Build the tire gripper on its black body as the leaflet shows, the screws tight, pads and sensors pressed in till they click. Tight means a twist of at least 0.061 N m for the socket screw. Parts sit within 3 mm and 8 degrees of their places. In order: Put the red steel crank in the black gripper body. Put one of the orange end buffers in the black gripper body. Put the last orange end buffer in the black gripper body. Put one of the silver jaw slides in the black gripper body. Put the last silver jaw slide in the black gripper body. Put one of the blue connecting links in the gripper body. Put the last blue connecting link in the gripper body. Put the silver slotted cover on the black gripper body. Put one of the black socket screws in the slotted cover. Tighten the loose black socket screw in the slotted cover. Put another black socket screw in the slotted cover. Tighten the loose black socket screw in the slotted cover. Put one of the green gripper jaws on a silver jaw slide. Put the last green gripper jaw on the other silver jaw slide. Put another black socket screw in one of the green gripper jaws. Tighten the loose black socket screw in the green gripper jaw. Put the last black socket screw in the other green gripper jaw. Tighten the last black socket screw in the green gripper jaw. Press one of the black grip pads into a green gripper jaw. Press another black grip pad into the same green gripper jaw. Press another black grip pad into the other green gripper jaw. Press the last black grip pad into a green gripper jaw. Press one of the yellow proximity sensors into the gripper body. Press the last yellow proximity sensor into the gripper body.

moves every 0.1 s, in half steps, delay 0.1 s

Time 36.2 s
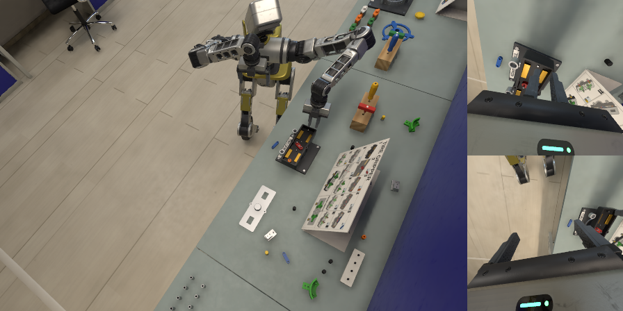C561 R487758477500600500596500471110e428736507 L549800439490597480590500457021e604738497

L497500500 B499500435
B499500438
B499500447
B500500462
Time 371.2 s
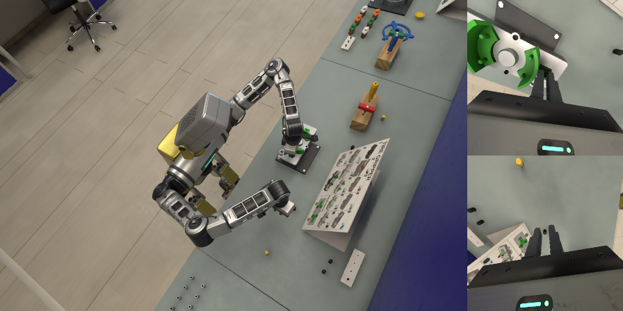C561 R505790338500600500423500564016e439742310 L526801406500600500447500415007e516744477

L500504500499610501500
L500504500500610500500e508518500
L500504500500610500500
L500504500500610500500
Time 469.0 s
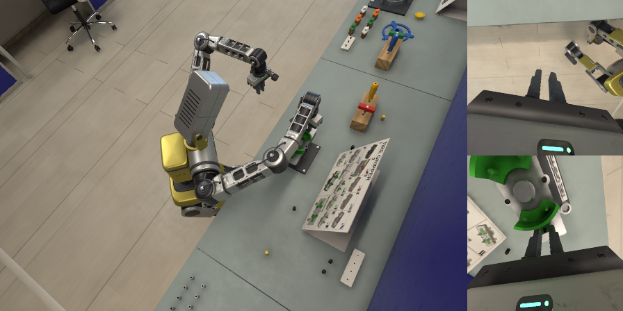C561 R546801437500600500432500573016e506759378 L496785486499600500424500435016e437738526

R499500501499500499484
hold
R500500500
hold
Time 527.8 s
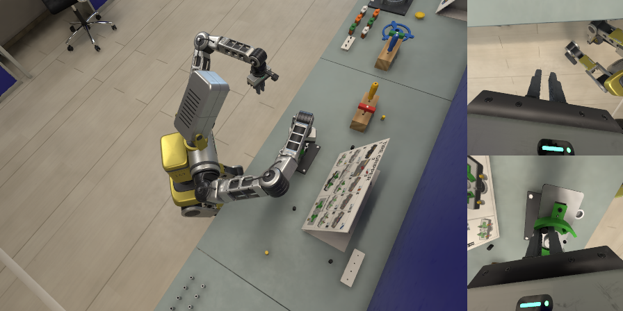C561 R535800412499600499401499516021e502743349 L496785486499600500424500435016e437738526

hold
hold
hold
R500476500
R499454493500498500517
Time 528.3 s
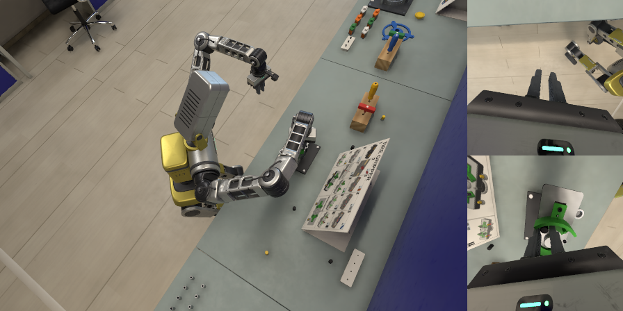C561 R536798412499600499401499516018e502742349 L496785486499600500424500435016e437738526

R493450463500492500500
R488464427500486500500
R484480406500482500500
R482492400500480500500
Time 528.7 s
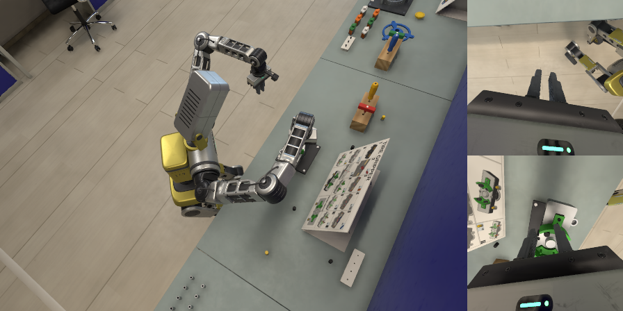C561 R533790399500600499400500507035e498740337 L496785486499600500424500435016e437738526

R480506399500480500500e467510408
R480516399500480500500
R482530403500480503500
R484542409499480501500
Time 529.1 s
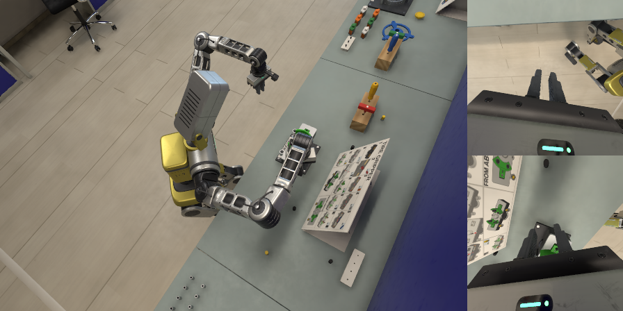C561 R529793378500600499400500492035e490744318 L496785486499600500424500435016e437738527

R485556416500480500500
R486566423500480500500
R486574429499480501500
R487576436500480500500
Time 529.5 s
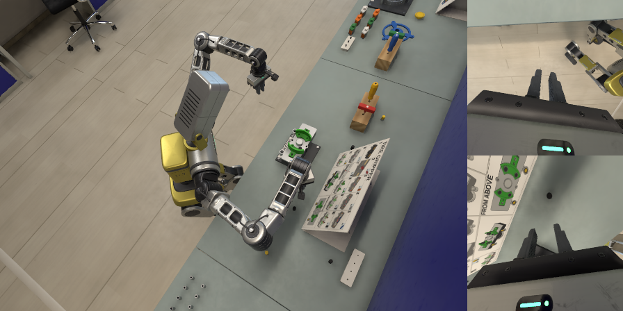C561 R526807361500600499403500477035e483755304 L496785486499600500424500435016e437738527

R490572444500482500500
R491564454500484500500
R493548469500490500500
R497532481500494500500
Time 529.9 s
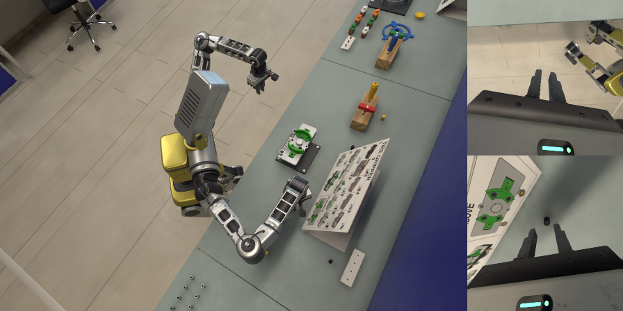C561 R524820351500600500406500466035e477763296 L496785486499600500424500435016e437738527

R499516493
hold
R500500500
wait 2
R500518500e501498501
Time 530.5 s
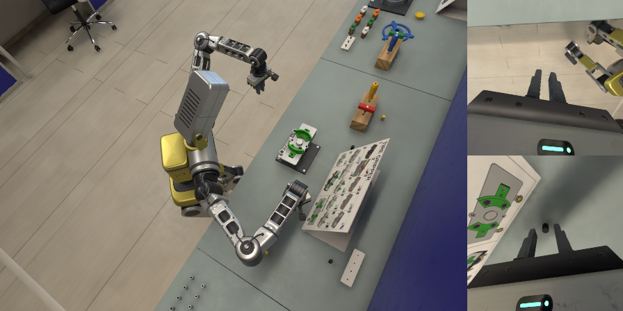C561 R524822350500600500406500465035e476764296 L496785486499600500424500435016e437737526

R501532501500502500500e501498501
R501530501e503506500
R500518500e501508499
Re499500499
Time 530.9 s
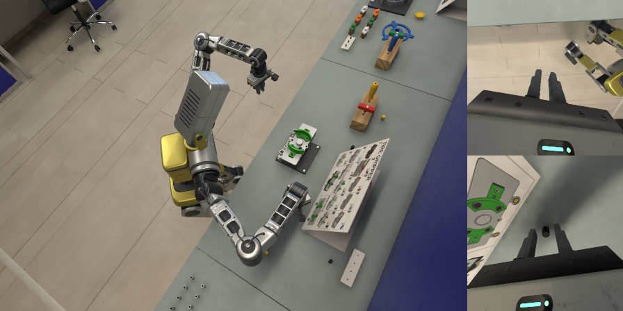C561 R524827350500600500406500466035e477765296 L496785486499600500424500435016e437737526

R500504500
hold
R500500500500500500465
hold
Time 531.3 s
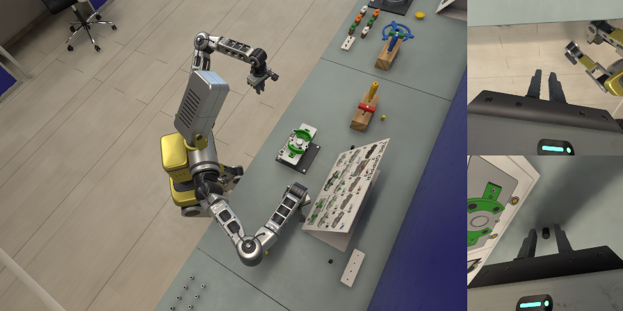C561 R524828350500600500406500466034e477765296 L496785486499600500424500435016e437738526

hold
hold
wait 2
R500484500
R500466503500496500500
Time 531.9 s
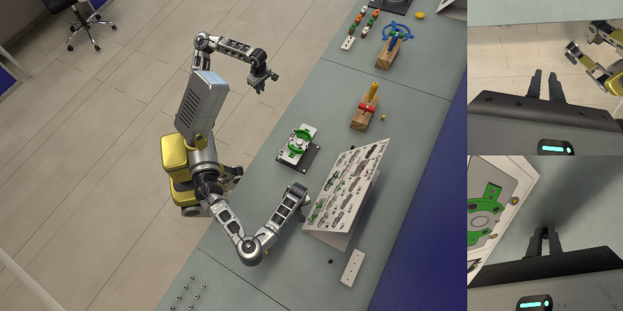C561 R524828350500600500406500466014e477764296 L496785486499600500424500435016e437738526

R502440520500478500500
R503420538500460500500
R503414551500448500500
R503416557501442501500
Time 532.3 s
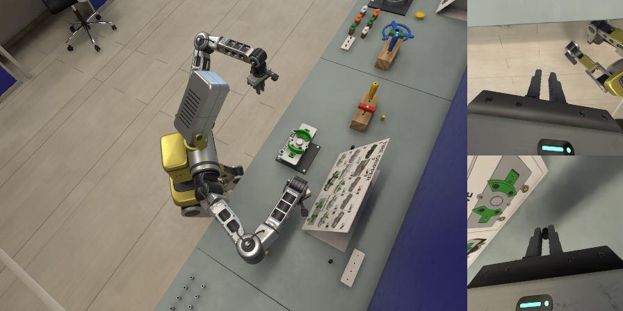C561 R524814355500600500415500448014e480759300 L496785486499600500424500435016e437738526

R504420561501440501500
R504422564500440500500e530450551
R504428570500440500500
R504434578500438500500
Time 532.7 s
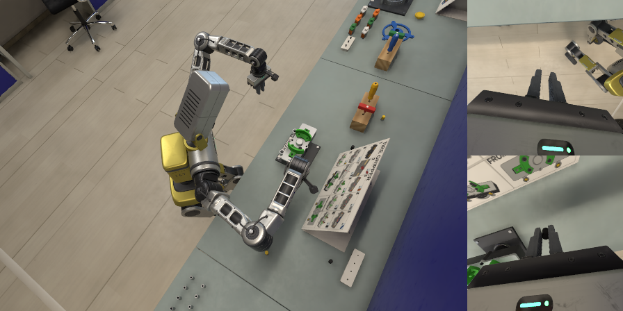C561 R525797369500600500446500416014e487749311 L496785486499600500424500435016e437738526

R506448587500438500500
R506460592500440500500
R507476597500440500500
R507486599501440499500
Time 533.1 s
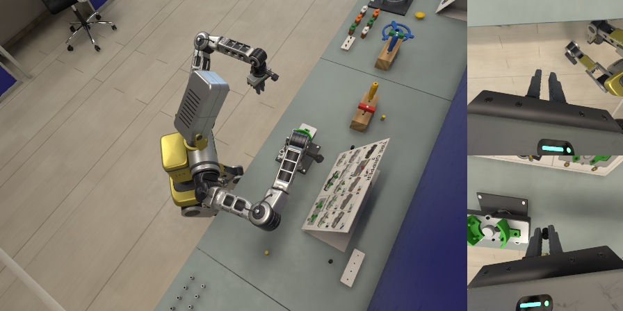C561 R527786390500600499494499400014e495743327 L496785486499600500424500435016e437738526

R507498602501440499500
R507504599501440499500
R506514589501446501500
R504522572501456501500
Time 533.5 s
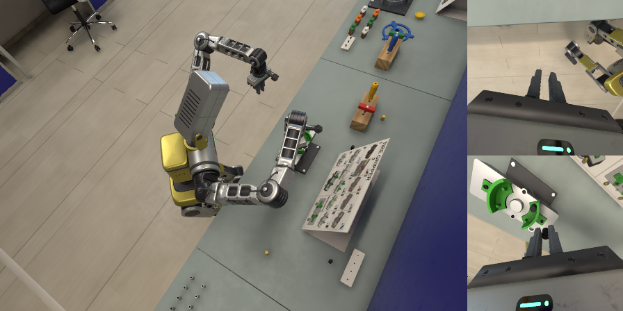C561 R528786409500600499533500405014e502744345 L496785486499600500424500435016e437738526

R504526545501472499500e510506537
R502524523
R500516506
hold
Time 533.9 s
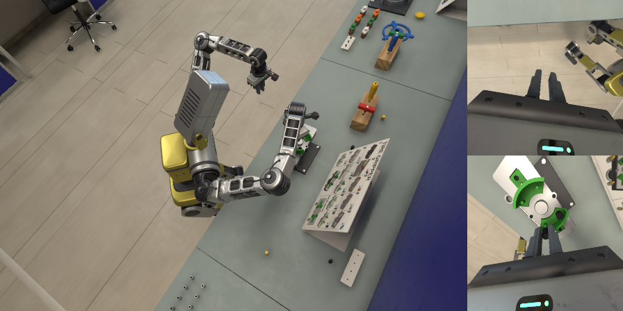C561 R528791418500600500548500412014e503745351 L496785486499600500424500435016e437737526

hold
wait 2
R500502500
R499504499500500497500
R499504499
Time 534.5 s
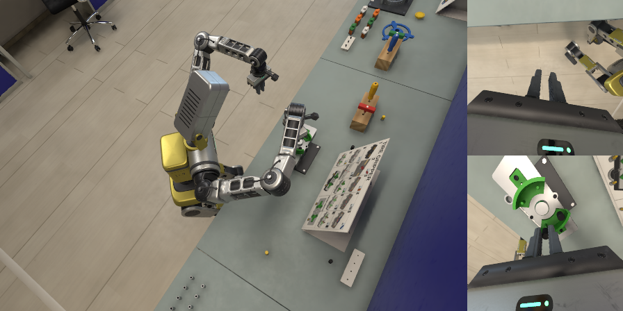C561 R528792417500600500548500412014e503745350 L496785486499600500424500435016e437737527

R501504499
R500508500
R500512500
R500512500
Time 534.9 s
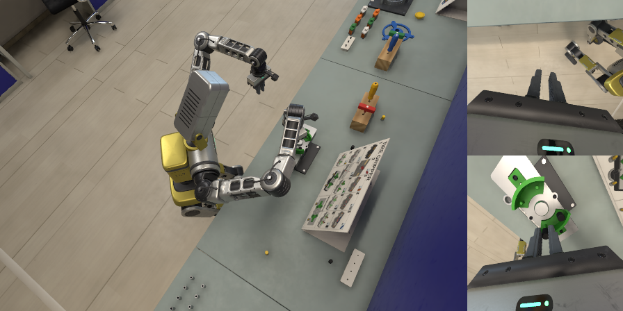C561 R528793417501600500548500412014e504746350 L496785486499600500424500435016e437737527

R500510500
R500510500
R500510500
R499510499
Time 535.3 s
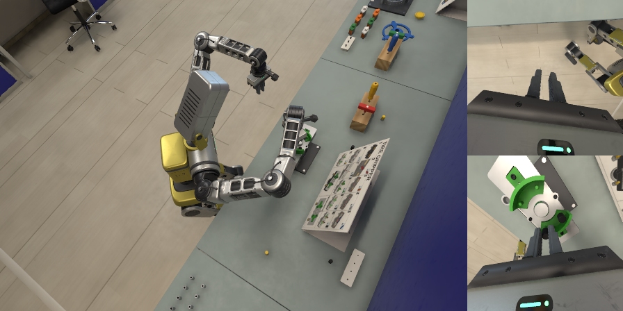C561 R528795417501600500548500412014e504747349 L496785486499600500424500435016e437737527

R499510499
hold
hold
R500502500
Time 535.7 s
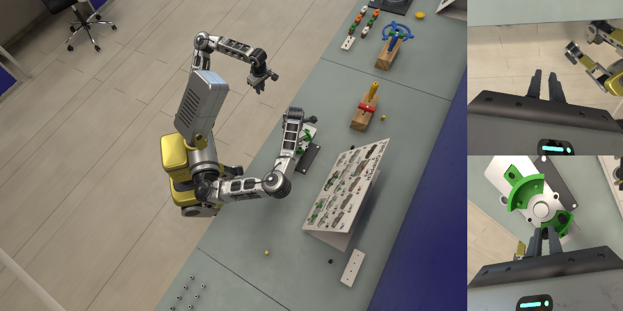C561 R528797417501600500548500412014e504747349 L496785486499600500424500435016e437737527

hold
hold
hold
R500506500
R500514500
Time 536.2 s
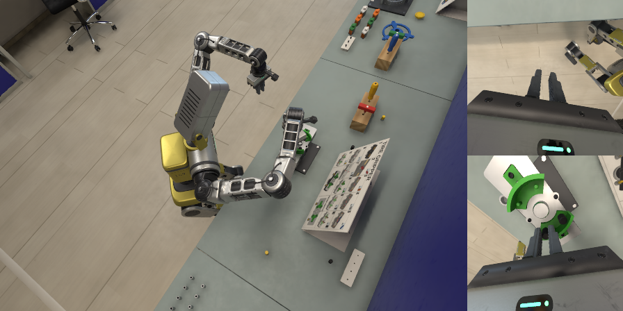C561 R528798417501600500548500412014e504747349 L496785486499600500424500435016e437737527

R500516500
R500514500
R500510500
hold
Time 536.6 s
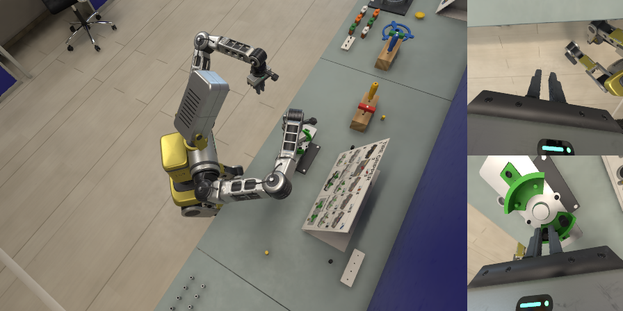C561 R528800417501600500548500412014e505748349 L496785486499600500424500435016e437737527

hold
R500502500
R500498500
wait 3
R501496499
hold
hold
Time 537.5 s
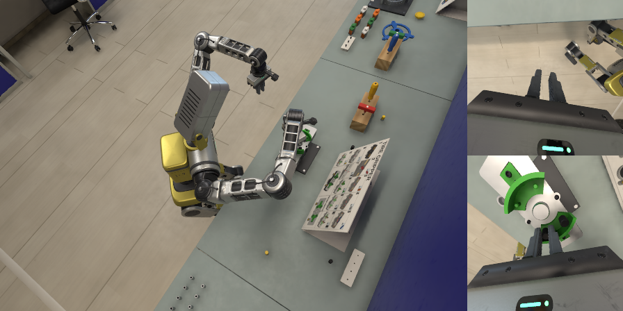C561 R528800417501600500548500412014e505748349 L496785486499600500424500435016e437737527

hold
R501496499500500500514
R501498499500500500504
R500498500
R499500501499500499500
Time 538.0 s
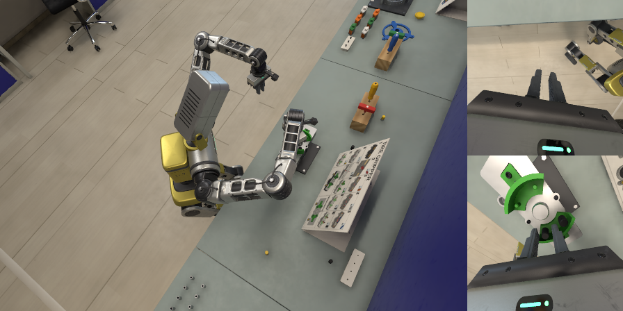C561 R528799417501600501548501412018e505748348 L496785486499600500424500435016e437737526

hold
hold
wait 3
R500502500
hold
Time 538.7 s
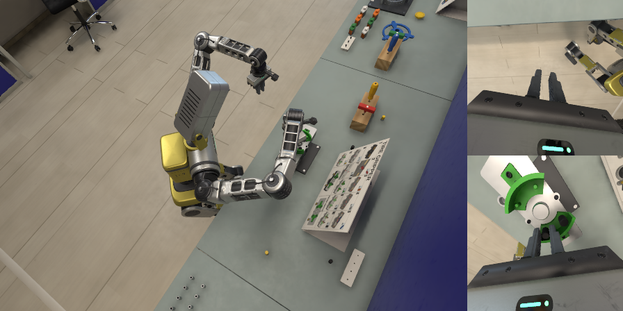C561 R528799417501600500548500412018e505748349 L496785486499600500424500435016e437737527

R500502500
hold
hold
R500476500
R499450496500500500517
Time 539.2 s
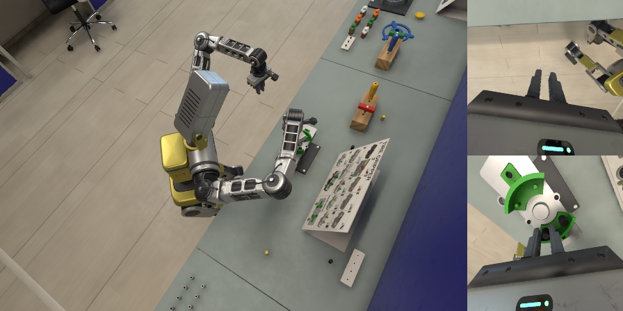C561 R528799417501600500548500412018e504748349 L496785486499600500424500435016e437737527

R497432473
R494430446500502500500
R492448418500504500500
R489474399
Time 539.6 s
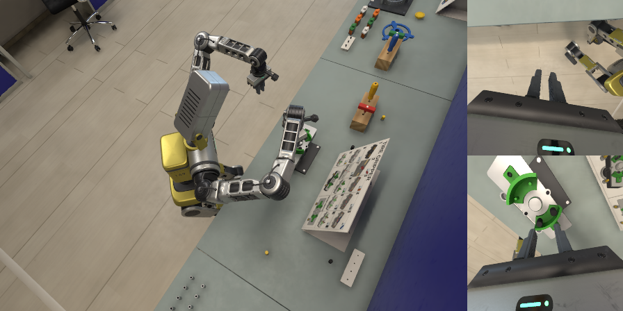C561 R527785409502600501547500412035e501743340 L496785486499600500424500435016e437737527

R488492389499502501500
R488496389499502501500e463514406
R486500390499504501500e457516412
R486500390e454522415
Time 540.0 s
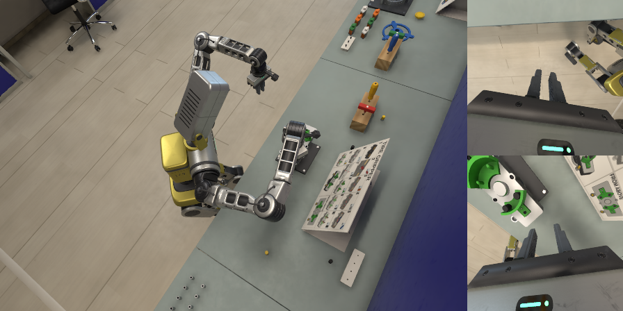C561 R525783386501600500545500411035e493746320 L496785486499600500424499435016e437738526

R491500389499502501500e454530420
R493500389500502500500e451530429
R499500390499504501500
R509500389499504501500
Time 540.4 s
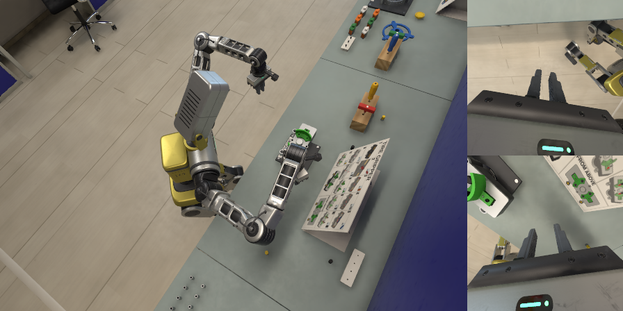C561 R523783362501600501543500410035e482753304 L496785486499600500424499435016e437738526

R523500392
R531502395499502501500
R540500398499504501500
R548500399
